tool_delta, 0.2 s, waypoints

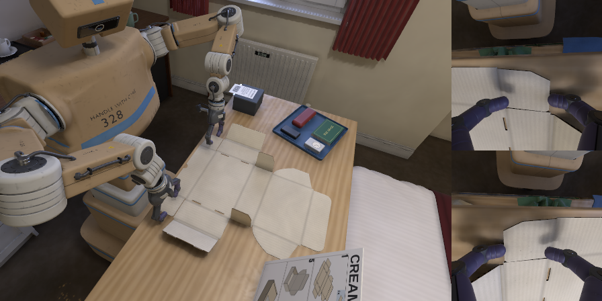R -125 726 422, 15 98 15, 38 -20 90, 51, tips 0 -36 132, 0 31 131. L 6 726 722, -1 98 -22, 41 20 89, 51, tips 0 36 132, 0 -31 130. Base. Camera 736, 5 73 68, 100 -7 0

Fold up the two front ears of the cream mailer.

R501512483499499500486t500507499i500500500 L499490484500499501485t500493499i500500500 B500500500
